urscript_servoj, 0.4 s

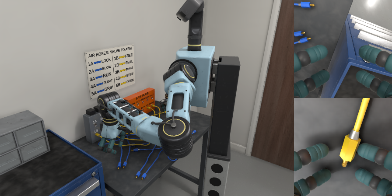R joints -5 83 -46 97 72 -42 53, 281 -471 813, 0 0 -100, 82 -57 0, 31, tips 19 -24 109, 19 24 109, -19 24 109, -19 -23 109. L joints -39 64 33 135 69 -97 -62, 303 370 1030, 0 0 -100, 0 100 0, 34, tips 19 25 110, 19 -25 109, -19 -25 109, -19 25 110. Torso joints 832. Base. Camera -79 995 1549, 32 -87 -37, -94 -34 -2
servoj([-0.0806, 1.4521, -0.7993, 1.6922, 1.2507, -0.7274, 0.9206]) # right
rq_move(184) # right
set_thumb([0.019, -0.024, 0.109]) # right
set_index([0.019, 0.024, 0.109]) # right
set_middle([-0.019, 0.024, 0.109]) # right
set_ring([-0.019, -0.023, 0.109]) # right
servoj([-0.6879, 1.1197, 0.5707, 2.3530, 1.2072, -1.6937, -1.0797]) # left
rq_move(177) # left
set_thumb([0.019, 0.025, 0.110]) # left
set_index([0.019, -0.025, 0.109]) # left
set_middle([-0.019, -0.025, 0.109]) # left
set_ring([-0.019, 0.025, 0.110]) # left
set_torso([0.832])
set_base([0.000, 0.000, 0.0000])

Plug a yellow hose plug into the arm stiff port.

servoj([-0.0263, 1.3789, -0.7778, 1.6892, 1.1798, -0.8224, 0.9871]) # right
rq_move(181) # right
set_thumb([0.019, -0.025, 0.110]) # right
rq_move(176) # left
set_thumb([0.019, 0.026, 0.110]) # left
set_middle([-0.019, -0.026, 0.110]) # left
set_ring([-0.019, 0.026, 0.110]) # left
set_base([0.000, 0.000, -0.0001])
